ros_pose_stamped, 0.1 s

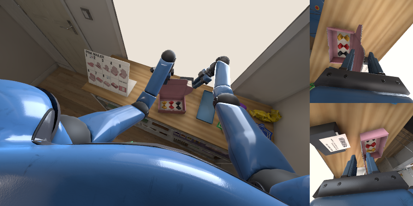R 661 -149 193, -19 44 -88, -97 -20 12, 31. L 616 71 239, 13 3 -99, 97 19 14, 41. Camera 94 16 874, 45 11 -88, 24 -97 0
right_pose: {position: {x: 0.6609, y: -0.1492, z: 0.1934}, orientation: {x: -0.740, y: 0.625, z: 0.223, w: 0.110}}
right_gripper: {position: 0.0305}
left_pose: {position: {x: 0.6161, y: 0.0709, z: 0.2389}, orientation: {x: 0.634, y: 0.771, z: 0.055, w: 0.042}}
left_gripper: {position: 0.0410}

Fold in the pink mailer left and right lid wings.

right_pose: {position: {x: 0.6580, y: -0.1408, z: 0.1769}, orientation: {x: -0.742, y: 0.623, z: 0.222, w: 0.114}}
left_pose: {position: {x: 0.6178, y: 0.0547, z: 0.2395}, orientation: {x: 0.634, y: 0.771, z: 0.041, w: 0.031}}
left_gripper: {position: 0.0411}
